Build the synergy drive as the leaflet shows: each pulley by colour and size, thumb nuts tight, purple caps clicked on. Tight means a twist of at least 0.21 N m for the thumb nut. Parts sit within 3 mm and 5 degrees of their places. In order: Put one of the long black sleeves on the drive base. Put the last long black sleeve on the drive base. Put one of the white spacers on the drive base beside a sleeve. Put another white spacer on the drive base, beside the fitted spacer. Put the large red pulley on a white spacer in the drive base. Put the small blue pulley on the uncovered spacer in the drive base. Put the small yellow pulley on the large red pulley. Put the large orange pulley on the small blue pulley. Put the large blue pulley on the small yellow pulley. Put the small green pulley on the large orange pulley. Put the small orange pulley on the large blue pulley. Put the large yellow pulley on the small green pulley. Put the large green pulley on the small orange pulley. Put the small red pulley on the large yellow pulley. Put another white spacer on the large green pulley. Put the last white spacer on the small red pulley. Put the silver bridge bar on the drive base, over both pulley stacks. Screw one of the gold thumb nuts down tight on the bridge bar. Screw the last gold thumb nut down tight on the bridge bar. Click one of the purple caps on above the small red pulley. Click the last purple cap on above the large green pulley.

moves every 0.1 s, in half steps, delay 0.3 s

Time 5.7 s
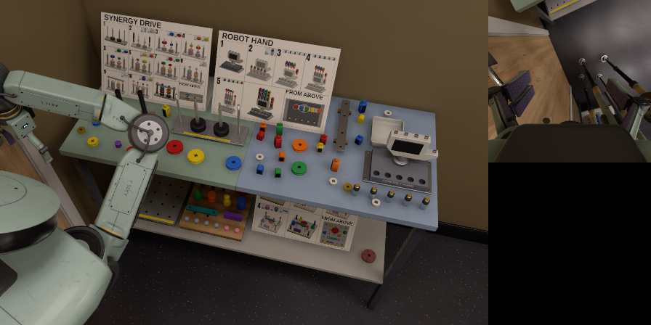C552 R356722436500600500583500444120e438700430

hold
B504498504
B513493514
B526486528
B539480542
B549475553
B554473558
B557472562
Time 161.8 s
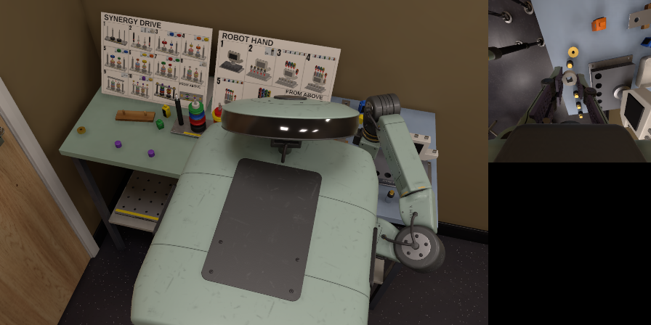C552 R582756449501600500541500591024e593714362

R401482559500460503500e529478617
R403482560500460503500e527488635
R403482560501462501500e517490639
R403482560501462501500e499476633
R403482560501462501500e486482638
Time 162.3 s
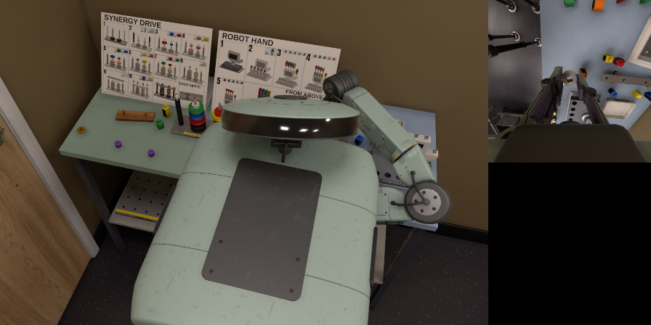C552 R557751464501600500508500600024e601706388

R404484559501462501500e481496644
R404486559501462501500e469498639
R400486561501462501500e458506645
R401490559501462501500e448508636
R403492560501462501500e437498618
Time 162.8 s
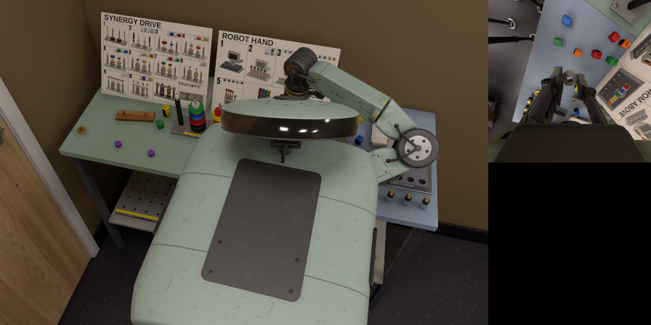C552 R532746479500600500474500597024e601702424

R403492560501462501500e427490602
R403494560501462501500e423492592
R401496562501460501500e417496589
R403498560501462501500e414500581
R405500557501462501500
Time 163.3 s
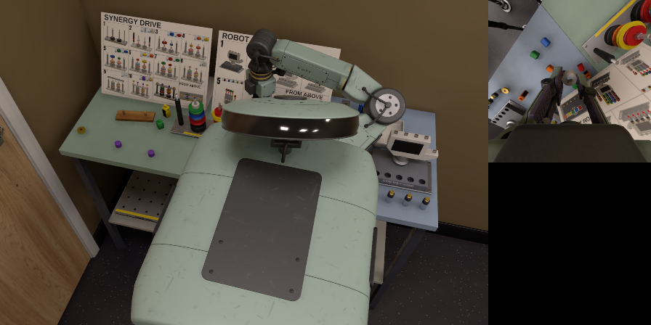C552 R507743495500600500443500582024e586701457

R418506552503468500500
R438512541503476500500
R463520526501484501500
R484522512
R495514506501498501500
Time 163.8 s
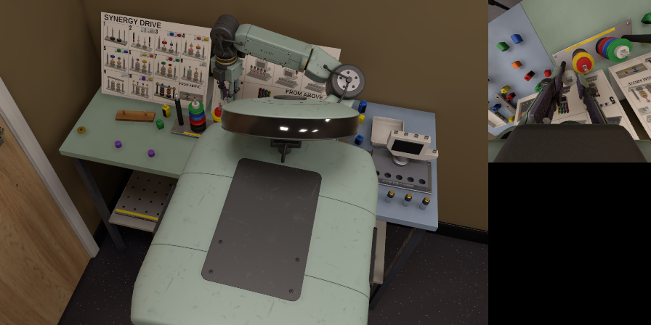C552 R482743509500600499419501559024e564701477

hold
hold
hold
hold
hold
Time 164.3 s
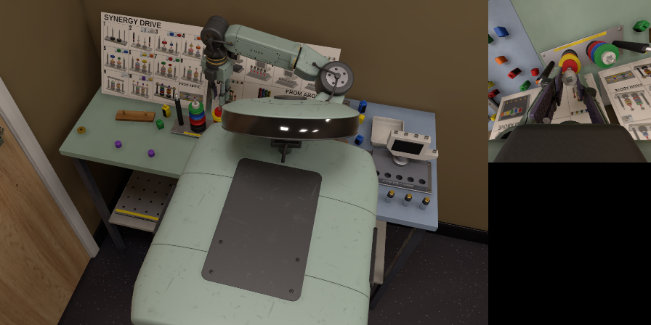C552 R477746513500600500415500553024e559703481

hold
R500510500500498500500
R499518501
R500524503500498500500
R499526501
R500530500
R500532500
R501530501
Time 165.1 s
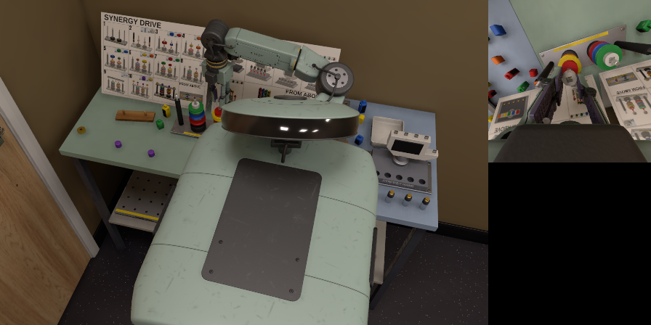C552 R477750513500600500414500552024e559704481

R500524500
R500514500
hold
hold
R500498500500500500518
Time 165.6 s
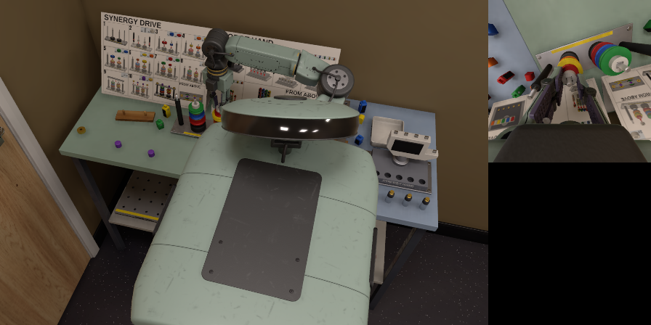C552 R476757513500600500414500552024e560707482

hold
R500498500
R500494500
R500478500
R503458500
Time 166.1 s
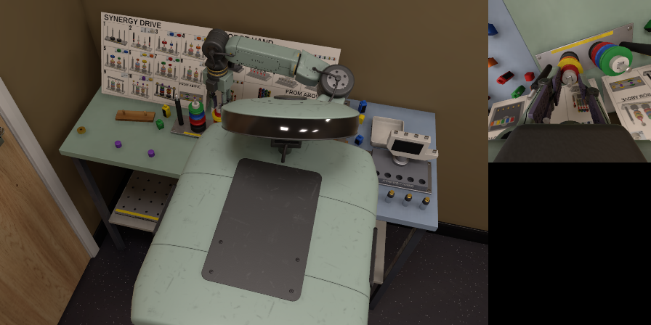C552 R476757513500600500414500552034e561707482

R511438499e501482490
R528426501500498500500
R557440503500494500500
R584464505500492500500
R604486507500492500500
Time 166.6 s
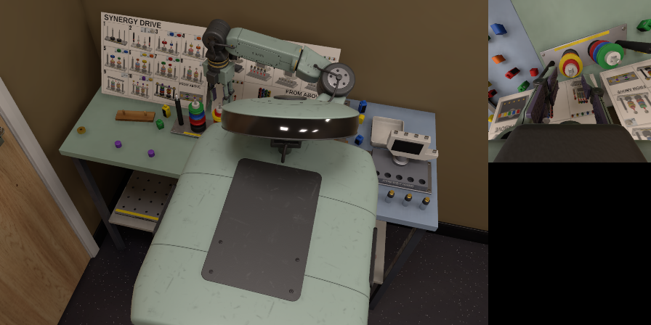C552 R478747513500600500414500552042e560704481

R612496507499492499500
R612500507499490499500e570528458
R611502505499490499500e566532457
R612502507500490500500e563532454
R609500507500492500500e554508443
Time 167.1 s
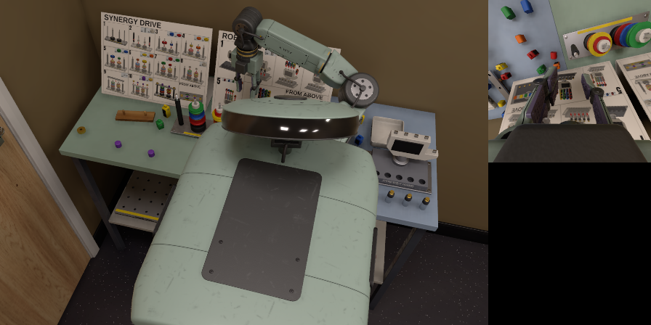C552 R502740515500600500411500546042e574705471

R612500507500492497500e549494434
R611500505500490497500e542500441
R612500507499490499500e538500440
R614500508500490500500e534494439
R615500507501492499500e528500445
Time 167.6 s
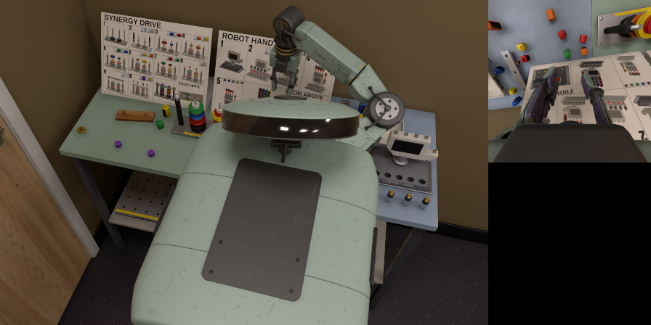C552 R531740516500600500407500538042e590709458

R614500505501492499500
R609502507499490499500e518500459
R609504507499490499500e513490458
R608516506501492499500e515502465
R601536505501492499500
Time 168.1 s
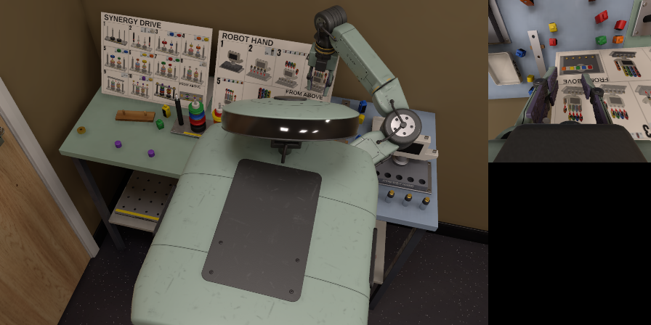C552 R560740518499600500405499530042e599711444

R578566506
R553590504501496499500e519532479
R524598503e514520478
R508594500e512522484
R500570500500500500500
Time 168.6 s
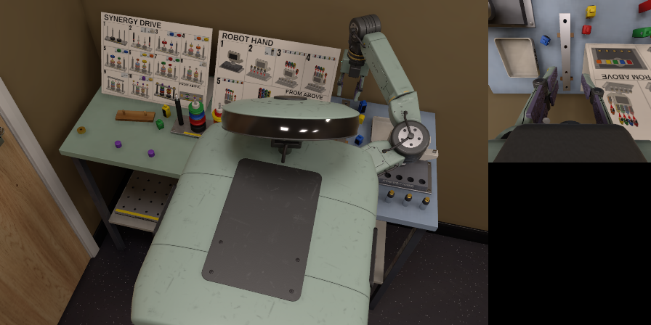C552 R584750519499600500403499524042e603714436

R499548501
R499522501
hold
R501500499
hold
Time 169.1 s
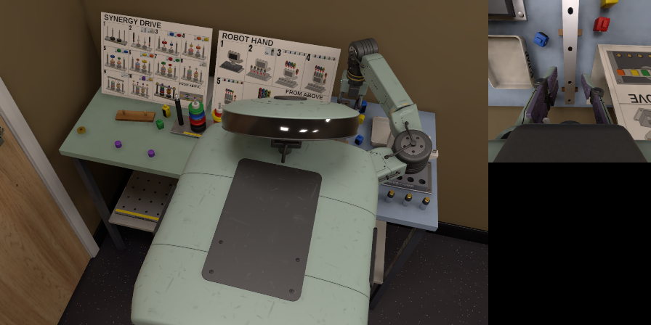C552 R586769519499600500403500523042e606721432

R500500500
hold
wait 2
R500520503
R499542504
R499562504
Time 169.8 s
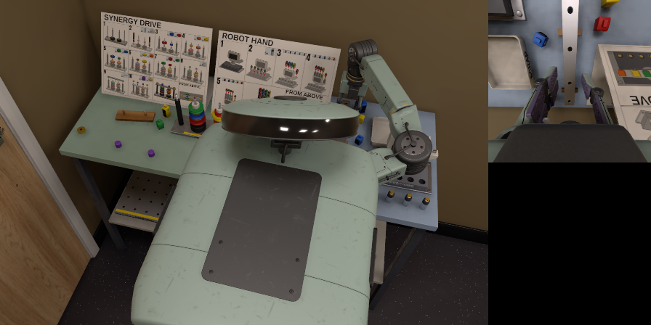C552 R586769519500600500403500523042e606721432

R499570501
R500560500
R500540500
R500518500
R500506500
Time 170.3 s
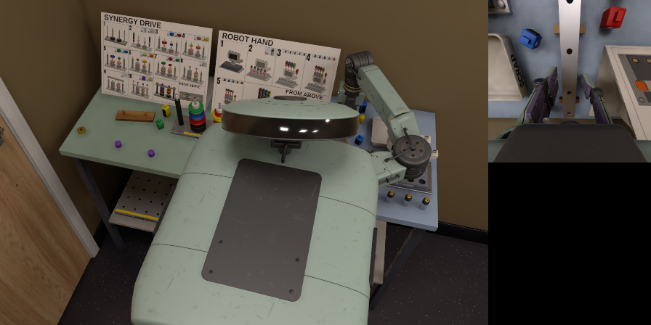C552 R586782520499600500403500523042e607726433

hold
hold
R500500500499500499460
R500500500499500499460
R500500500500500500460
hold
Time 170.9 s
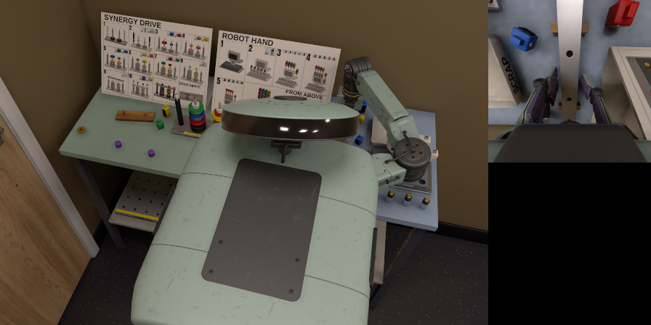C552 R586786520500600500403500523042e608729433

hold
hold
hold
hold
R500488500
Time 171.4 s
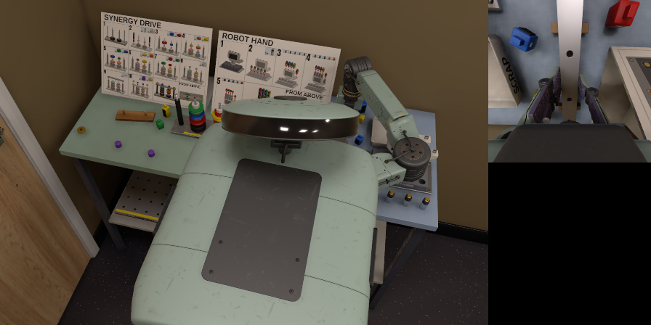C552 R586786520500600500403500523029e608729433

R500468500
R500440500
R500412500
R500396500
R499386501
